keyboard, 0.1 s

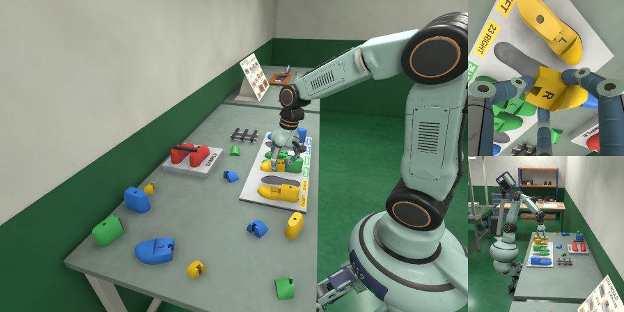R 157 484 710, -11 99 1, -99 -11 12, 45, tips 0 -25 144, 30 13 146, -30 13 146. Base. Camera 598, -1 54 84, 100 1 0

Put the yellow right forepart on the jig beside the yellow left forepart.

> d4 f10 w8 e3 j1 x15
